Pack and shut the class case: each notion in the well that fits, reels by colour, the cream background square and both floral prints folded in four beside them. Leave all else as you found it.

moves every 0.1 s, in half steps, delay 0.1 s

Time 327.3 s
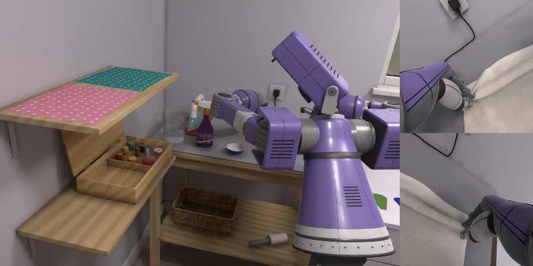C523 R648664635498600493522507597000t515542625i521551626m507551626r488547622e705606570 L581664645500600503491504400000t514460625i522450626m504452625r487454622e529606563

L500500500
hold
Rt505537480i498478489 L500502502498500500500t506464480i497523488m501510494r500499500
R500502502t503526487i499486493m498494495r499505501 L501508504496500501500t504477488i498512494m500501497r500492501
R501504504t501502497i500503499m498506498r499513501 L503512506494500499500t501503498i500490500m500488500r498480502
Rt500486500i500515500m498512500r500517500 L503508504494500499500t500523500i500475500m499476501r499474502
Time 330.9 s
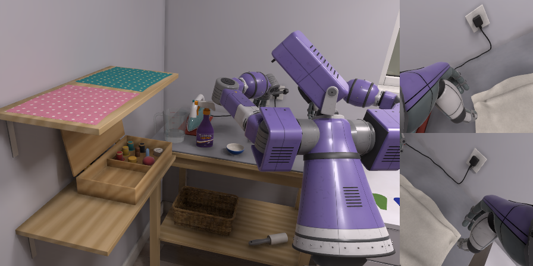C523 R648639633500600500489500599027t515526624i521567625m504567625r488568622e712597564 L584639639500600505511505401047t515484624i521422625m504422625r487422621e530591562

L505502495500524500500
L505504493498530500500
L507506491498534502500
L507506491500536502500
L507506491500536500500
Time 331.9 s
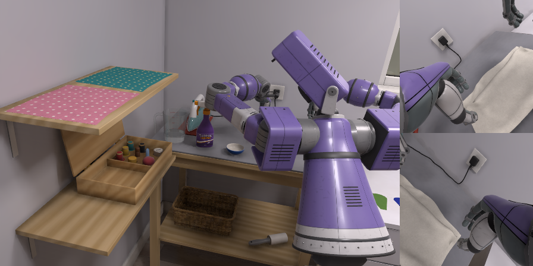C523 R648639633500600500489500599027t515526624i521567625m504567625r488568622e712597564 L587642635500600504456504410051t515486624i521420625m504420625r487419621e522596559

L507504491498534500500
L507506491498534500500
L507506491500536500500
L508508489500536500500
L507506491498536500500
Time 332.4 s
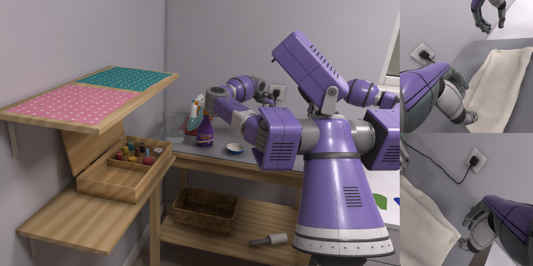C523 R648639633500600500489500599027t515526624i521567625m504567625r488568622e712597564 L589643632501600503430503428051t515486624i521420625m504420625r487419621e522600559

L507506491498534500500
L509506491500534502500
L508506489500536502500e513506508
L507504491498536500500
L507504491498534500500
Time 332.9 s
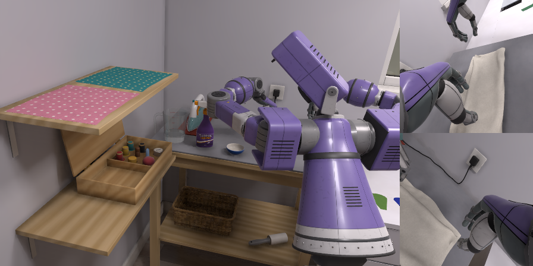C523 R648639633500600500489500599027t515526624i521567625m504567625r488568622e712597564 L591645629501600502411502455051t515486624i521420625m504420625r487419621e525604561

L507506491498534502500
L507504491500534502500
L509506491500536500500
L509506491498536500500
L507506491498534502500
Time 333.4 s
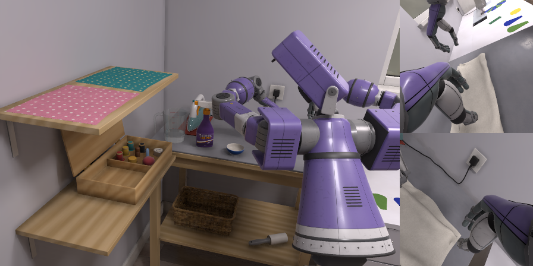C523 R648639633500600500489501599027t515526624i521567625m504567625r488568622e712597564 L593646627501600501401501485051t515486624i521420625m504420625r487419621e530607564

L505504493500528502500
L505504493500522502500
L503504495498516500500
L502502498498510500500
hold
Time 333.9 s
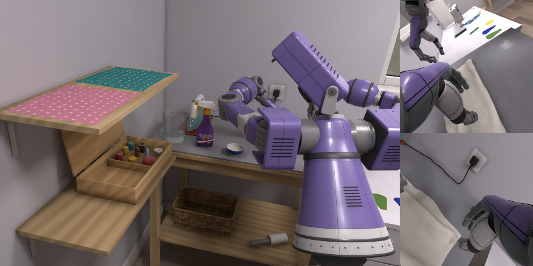C523 R648639633500600500489500599027t515526624i521567625m504567625r488568622e712597564 L595647625500600500400500510051t515486624i521420625m504420625r487419621e537608567

L500500500500502500500
hold
hold
hold
R498502498500500502500
R491504495497500508500
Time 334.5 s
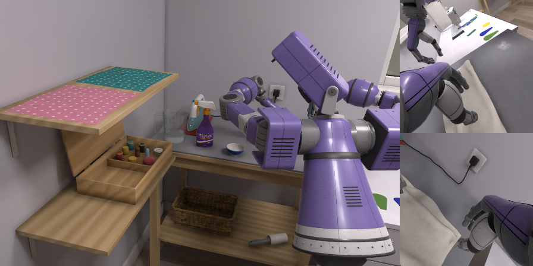C523 R648639633500600500489500599027t515526624i521567625m504567625r488568622e712597564 L595647625500600500401500512051t515486624i521420625m504420625r487419621e538608567

R483508492494500515500
R474510488489502522500
R463512481486504530500
R454510476483506539500
R447506471479508548500
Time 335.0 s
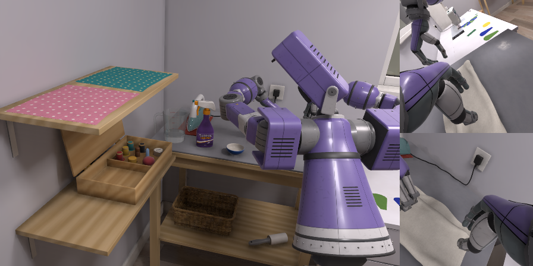C523 R640641629480598491490507599027t515526624i521567625m504567625r488568622e712600564 L595647625500600500401500512051t515486624i521420625m504420625r487419621e538608567

R445500468472512555500
R443492468468516559500e509538493
R443480470463520566500e512544488
R450466473458522573500e512544486
R459452480453526578500e517544479
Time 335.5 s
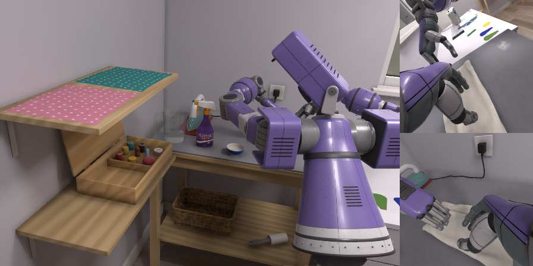C523 R623637621431567474494531595027t515526624i521567625m504567625r488568622e715608562 L595647625500600500401500512051t515486624i521420625m504420625r487419621e538608567

R472442488445530581500e517544477
R488432502440534584500e518544473
R511424517434538589500e521542467
R537422531431540591500e521542463
R564426547425542594500e522542458
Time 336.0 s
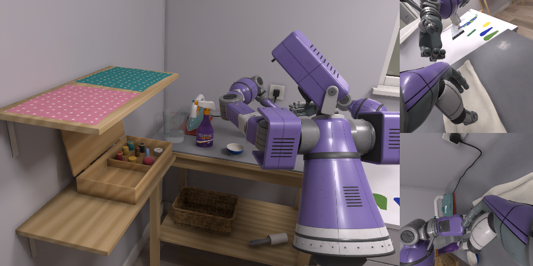C523 R619617621402486487481568571027t515526624i521567625m504567625r488568622e719619555 L595647625500600500401500512051t515486624i521420625m504420625r487419621e538608567

R581436559425542596500
R589438568432542599500
R583438573442540600500
R567444573455540592500
R553460573460540583500e461548524
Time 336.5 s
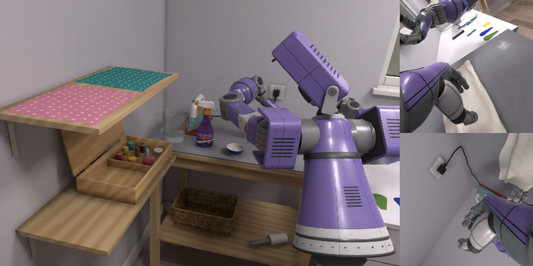C523 R641597640452425546437566542027t515526624i521567625m504567625r488568622e722630547 L595647625500600500401500512051t515486624i521420625m504420625r487419621e538608567

R539488569456540571500e446552534
R523528563444534559500e439554535
R503564550435526550500e436550534
R475594536425514541500e434542532
R447614522416500535500e436528534
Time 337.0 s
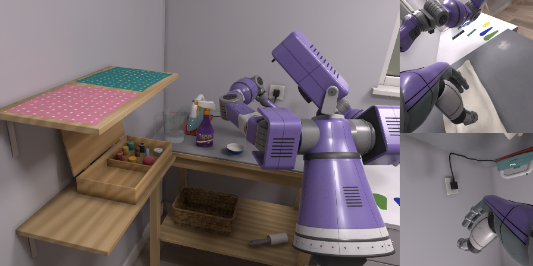C523 R651603658513450585418543538027t515526624i521567625m504567625r488568622e709642555 L595647625500600500401500512051t515486624i521420625m504420625r487419621e538608567

R423618509415486529500e449506536
R411616499417480526500e463482540
R418604492421482524500e476462540
R435594487423486524500e485450539
R451582481424492521500e489446536
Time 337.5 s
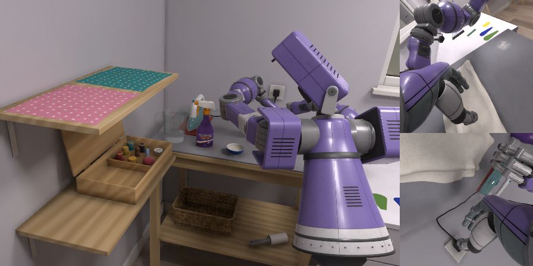C523 R631636659505524597406534497027t515526624i521567625m504567625r488568622e697642565 L595647625500600500401500512051t515486624i521420625m504420625r487419621e538608567

R468568474428500519500e493444531
R479552471432504516500e492442527
R492538471435508514500e493444523
R498526472439510513500e491448522
R502514473443512512500e492452517
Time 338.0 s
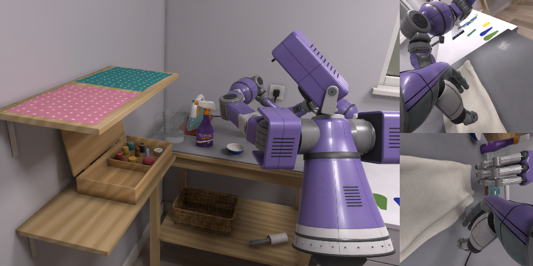C523 R624654651499577564402512485027t515526624i521567625m504567625r488568622e695628572 L595647625500600500401500512051t515486624i521420625m504420625r487419621e538608567

R507502477449514512500e494454513
R511494478453516511500e498454510
R512486482459516510500e497458508
R512482486463516510500e497464507
R511478490469514509500e497468505
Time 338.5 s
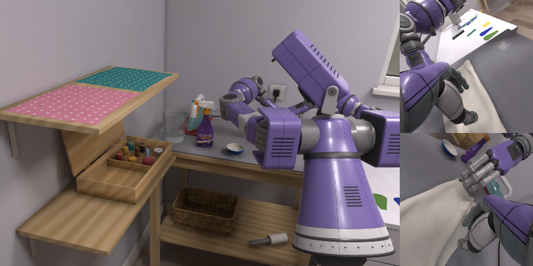C523 R626654644496596526400497496027t515526624i521567625m504567625r488568622e694616576 L595647625500600500401500512051t515486624i521420625m504420625r487419621e538608567

R511478492473514508500e499468504
R511478494477512507500e498476502
R512480496481510507500e498480502
R506484499486508504500e498482500
R504488499490506503500e500486500
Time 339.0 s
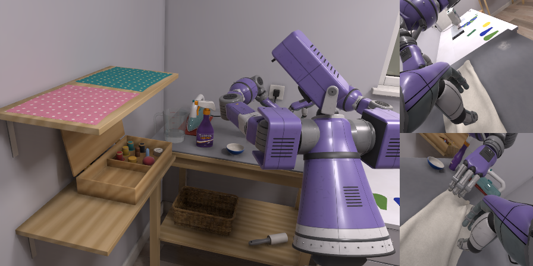C523 R629648641491599505401490509027t515526624i521567625m504567625r488568622e693609577 L595647625500600500401500512051t515486624i521420625m504420625r487419621e538608567

R502490500492504503500e500494500 Le500494498
R504496499
hold
hold
hold
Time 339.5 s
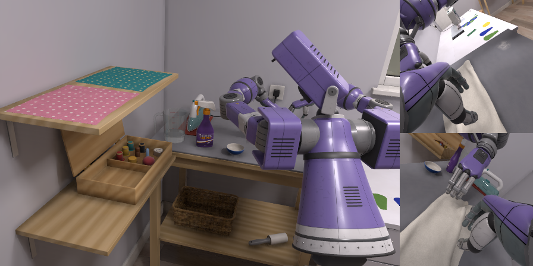C523 R629647641489599501401489512027t515526624i521567625m504567625r488568622e693607577 L595647625500600500401500512051t515486624i521420625m504420625r487419621e538607567

R492500501t500496500i500504500m500504500r500504500 L506500499t500501500i500499500m500498500r500499500
R486502502500500498500t500491500i500509500m500510500r500510500 L514502496
R476506504499500496500t500487500i500513500m500513500r500512500 L523506495
R471510506m500510500r500510500 L529508494500500498500
R467514507499500496500 L535510491
R462520506499500494500 L539514490500498498500
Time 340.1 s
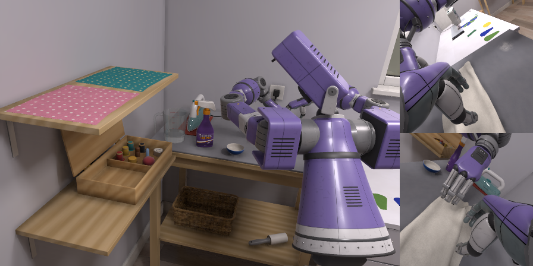C523 R625648642491600501401491512050t515515624i521579625m504579625r487579622e689607578 L599648624500600500401500512053t515487624i521419625m504418625r487419621e539608568

R462524506501500494500 L539520490
R465526507501500496500 L537526492
R471530508499502496500 L534530495
R477536505499500494500 L528534496e510512501
R484540502501500494500 L518538497e506514499
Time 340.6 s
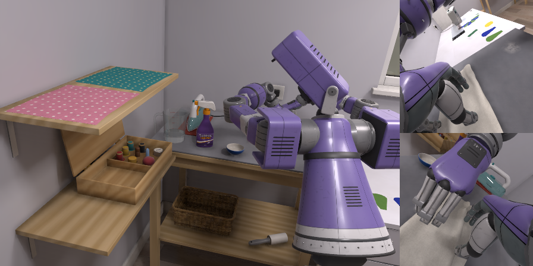C523 R616654644496600500401496512054t515512624i521581625m504581625r487582622e680609581 L609654622501600500401501512053t515487624i521419625m504418625r487419621e543612569

R492540501501500496500 L510542501502500500500e504518499
R496536499500500498500 L504538501
R498530498500500498500e496504501 L500530502500500502500
R500520500e498498500 L498520500
R500512500e498504500 L500514498
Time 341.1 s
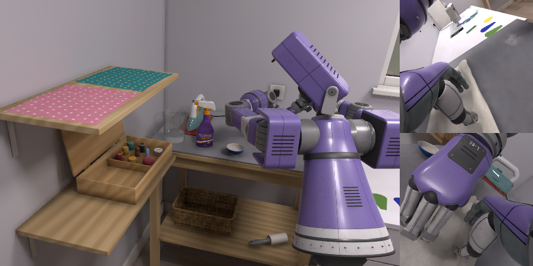C523 R614664644499600500401499512054t515512624i521581625m504581625r487582622e677612582 L612664622501600500401501511053t515487624i521419625m504418625r487419621e544616569

R500508500
hold
hold
hold
R508494499500502498500t500502500i500499500r500495500 L494494501500498500500t500497500i500503500m500504500r500504500
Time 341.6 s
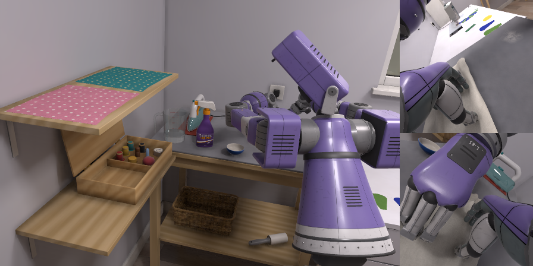C523 R614666644500600500401500512054t515512624i521581625m504581625r487582622e677613582 L612666621500600500401500512053t515487624i521419625m504418625r487419621e544616569

R518486497500506498500t500510499i500495500m500497499r500494500 L486486500500494500500t501491499i500505500m500502500r500506500
R527478492500510500500t500503500i500498500m500498500r500498500 L475476498500490500500t500498500i500502500r500502500
R534474487500512500500t500507500i500496500m500498500r500497500 L469470496500486502500t500495500i500503500m500502500r500503500
R544478481500522500500t501516497i500490499m500494499r500496500 L461474498500480500500t500502500i500500501r500499500
R545484479500530500500t500501500i500499500m500499500r500501500 L461484498500472500500
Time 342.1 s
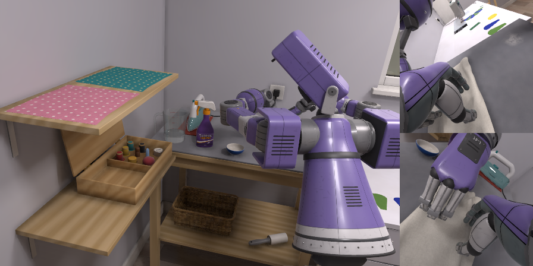C523 R620661642501600500402501520044t515519624i521577625m504579625r487577622e684611580 L606660621500600500400500503044t515482624i521423625m504422625r487423621e539614567

R541490476498532500500t500494501 L465492497500468500500i500499500
R535492475498534500500m500502501 L469496498500466500500
R528494472500534500500e552474470 L473498498500468500500e461484482
R524496470500536500500 L475496498500468500500
R522496470500536500500 L479496497500468498500
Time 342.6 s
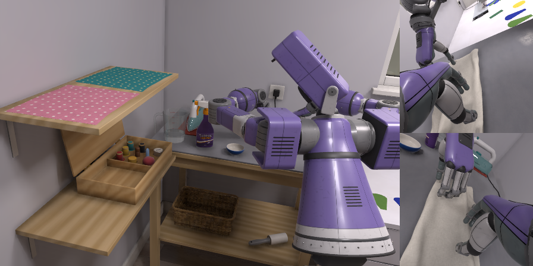C523 R630659635501600500413501549045t515517625i521577625m504578625r487578622e701606572 L598658620499600500404500474046t515483624i521423625m504423625r487422621e526611562

R520498471500536500500 L480498499500466500500
R518498471500534500500 L482498499500466500500
R516498471498534500500 L482498499500466500500
R516498471498536500500 L482498499500466500500
R514500474500536500500 L482498499500468500500
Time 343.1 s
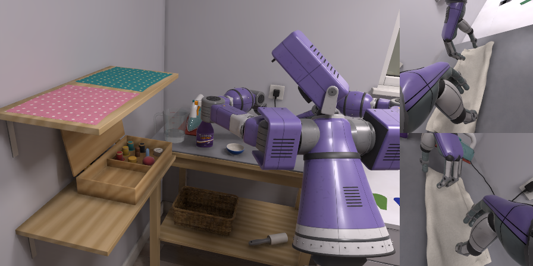C523 R635658627501600500433500574046t515517625i521577625m504578625r487578622e710601566 L592658620500600500416500445046t515483624i521422625m504423625r487422621e519608557

R514498474500536500500e516490485 L484500498500466500500
R514498474500534500500e512488488 L484500498500468500500
R512500474500534500500 L482500499500468500500e486484488
R511502476500536500500 L478502501500466500500e488486490
R511506478500536500500 L480504501502466500500e491492491
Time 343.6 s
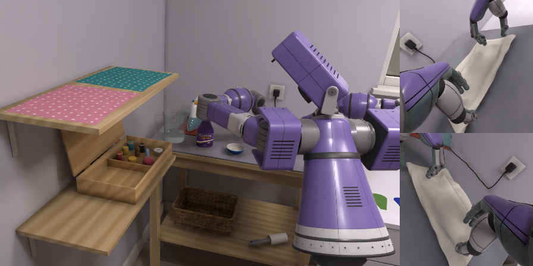C523 R638658620500600501461500592046t515517625i521577625m504578625r487578622e714599562 L587658620500600500437500423046t515483624i521422625m504423625r487422621e515605554

R511512478500534500500 L480510501502468500500
R509512476502534500500 L482512501502468500500
R507514477502534500500 L482516501502468500500
R507518479502536500500 L482516501502466498500
R507520481502534500500 L480518501502468498500
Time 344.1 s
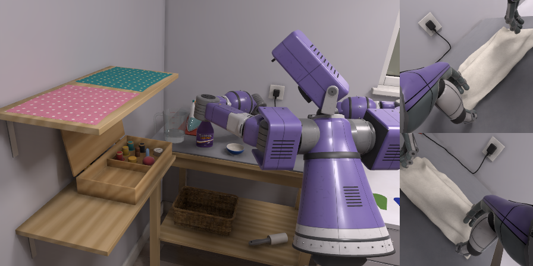C523 R641661614500600502492498600046t515517625i521577625m504578625r487578622e714601563 L582661620500600502463502407046t515483624i521422625m504423625r487422621e512605552

R506518483502528500500 L482516501502472500500
R502514486502522500500 L488514500502478500500
R500512488502516500500 L492510499502484500500
R501508494500512500500 L494506501500490500500e502498502
Le502494502
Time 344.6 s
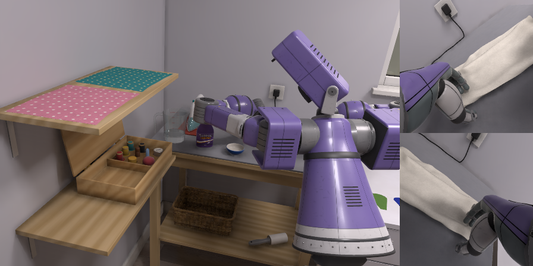C523 R642665610501600504514496599046t515517625i521577625m504578625r487578622e711603565 L579664620501600504484504401046t515483624i521422625m504423625r487422621e512608551

hold
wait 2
L500502500
R500506500 L500510500
R500512500 L500518500
R500512500 L500516500
